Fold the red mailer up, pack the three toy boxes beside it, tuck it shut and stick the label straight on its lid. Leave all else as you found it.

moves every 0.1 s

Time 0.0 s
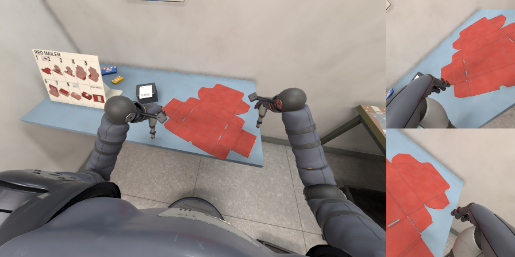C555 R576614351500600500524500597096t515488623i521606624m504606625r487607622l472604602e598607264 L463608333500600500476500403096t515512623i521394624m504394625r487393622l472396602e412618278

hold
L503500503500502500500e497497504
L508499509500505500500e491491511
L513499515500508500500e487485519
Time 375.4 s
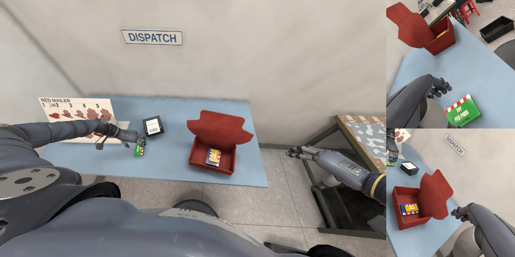C555 R589603284493598520459479589096t515488623i521606624m504607625r488607622l472604602e626530185 L412674341500600500400500495079t515499625i521406626m504405625r488406622l473409608e377569290

L501519499t500501499i500500499m500502500
L501519500t500498500
L500520500t500492500i500503501m500504500
L499519500t500502500i500501500m500501500
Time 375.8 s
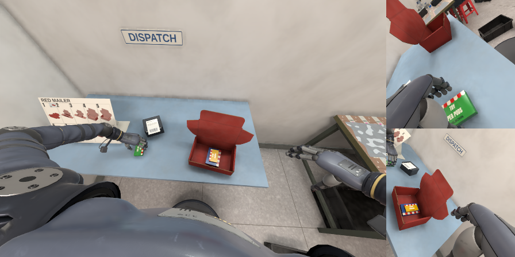C555 R589603284493598520459479589096t515488623i521606624m504607625r488607622l472604602e626530185 L413683341500600500400500496071t515494625i521408626m504408625r488406622l473409608e380575292

L499512499
Lm500498500
L500500500m500499500
Li500499500
hold
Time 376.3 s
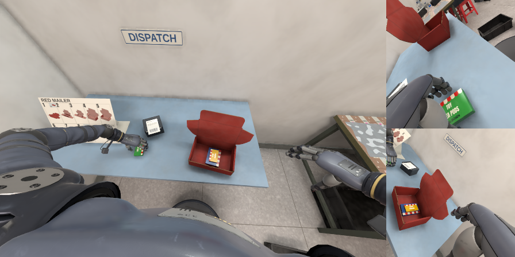C555 R589603284493598520459479589096t515488623i521606624m504607625r488607622l472604602e626530185 L413685341500600500400500496078t515499625i521407625m504407625r488406622l473409608e382578292

L500501500
L500503500
L500504500
L500504500e500506498
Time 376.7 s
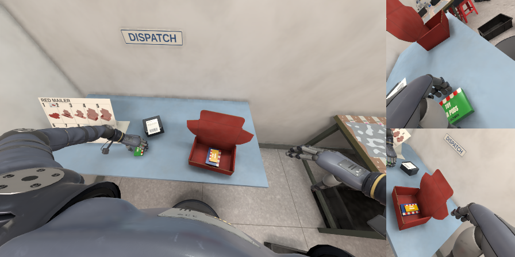C555 R589603284493598520459479589096t515488623i521606624m504607625r488607622l472604602e626529185 L413686341500600500400500496078t515499625i521407625m504407625r488406622l473409608e382579292

hold
hold
hold
hold
Lt500497500i500504500m500504500r500503500l500505501
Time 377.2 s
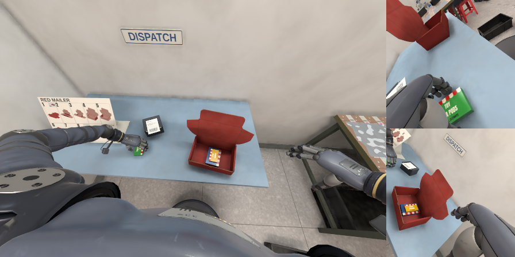C555 R589603284493598520459479589096t515488623i521606624m504607625r488607622l472604602e626529184 L412686341500600500400500496078t515499625i521407625m504407625r488406622l473409608e382579292

Li500505500m500505500r500504500
Lt500497500i500505500m500505500r500504500l499504500
Lt500497500i500505500m500505500r500504500l499499499
Lt500497500i500505500m500505500r500504500
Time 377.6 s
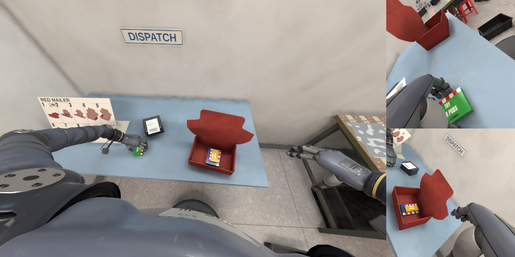C555 R589603284493598520459479589096t515488623i521606624m504607625r488607622l472604602e626529184 L412686341500600500400500496067t515496625i521413625m504413625r488411622l473417611e382579292

Lt500497500i500505500m500505500r500504500l499497498
Lt500497500i500505500m500505500r500505500l499492498
Lt500497500i500505500m500505500r500505500
Lt500497500i500505500m500505500r500505500
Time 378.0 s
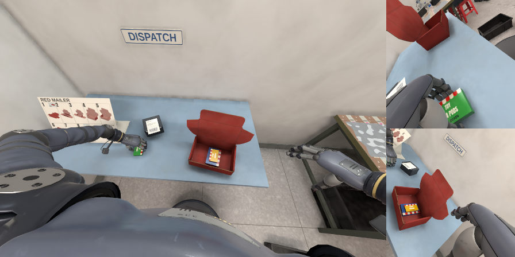C555 R589603284493598520459479589096t515488623i521606624m504607625r488607622l472604602e626529184 L413686341500600500400500496058t515492625i521419625m504419625r488417622l473411609e382579292

Lt500496500i500505500m500505500r500505500
Lt500496500i500505500m500505500r500505500
Lt500496500i500505500m500505500r500505500
Lt500498500i500501500m500501500r500507500
